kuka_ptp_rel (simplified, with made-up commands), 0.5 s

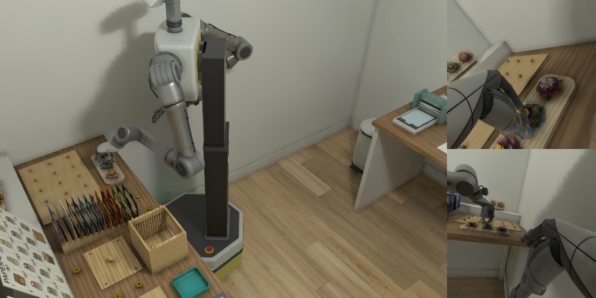R joints -55 37 -25 134 106 -5 -76, 161 -141 58, 32 54 -78, 87 16 47, 104, tips 9 -10 133, 25 112 135, 6 113 135, -11 113 131. L joints -17 18 -40 121 -26 -64 49, 401 159 38, 12 -5 -99, -99 -7 -11, 0, tips 18 -39 122, 19 -63 124, 7 -47 74, -11 -45 65. Torso joints 868. Base. Camera -226 1709 1349, 3 -79 -62, -100 -4 0

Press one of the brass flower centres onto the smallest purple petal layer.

L: PTP_REL {A1 0.00, A2 0.03, A3 -0.02, A4 0.61, A5 0.12, A6 -0.55, A7 -0.26}
